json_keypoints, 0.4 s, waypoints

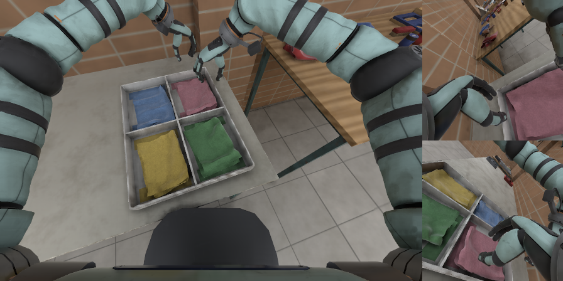R 575 3 144, 0 0 -100, -5 100 0, 36, tips 13 15 104, 18 64 105, 3 64 105. L 695 92 142, -4 6 -100, -66 75 7, 37, tips 12 -15 104, 18 -64 105, 4 -64 105. Base. Head 0 49. Camera 192 0 452, 46 0 -89, 0 -100 0
{"right": {"points": [574.8, 3.4, 263.8, 576.5, -24.9, 143.9, 573.9, 31.3, 143.8], "thumb": [12.6, 15.1, 104.5], "index": [17.8, 64.0, 105.1], "middle": [3.4, 63.8, 104.9]}, "left": {"points": [700.1, 85.2, 261.2, 676.3, 113.6, 143.6, 713.5, 70.8, 139.5], "thumb": [12.5, -14.7, 104.3], "index": [17.7, -64.1, 105.0], "middle": [3.5, -64.2, 104.8]}, "base": [0.0, 0.0, 0.000], "head": [0.000, 0.849]}

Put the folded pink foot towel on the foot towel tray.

{"right": {"points": [566.4, -11.7, 300.2, 563.9, -47.1, 180.3, 568.9, 23.2, 180.2], "thumb": [12.6, 8.4, 104.5], "index": [17.8, 69.4, 105.1], "middle": [3.3, 70.8, 104.9]}, "left": {"points": [657.9, 153.6, 296.4, 628.5, 186.7, 179.3, 675.7, 133.1, 174.2], "thumb": [12.4, -7.7, 104.3], "index": [17.7, -70.9, 105.0], "middle": [3.5, -71.2, 104.8]}, "base": [0.0, -0.1, 0.000], "head": [-0.007, 0.850]}
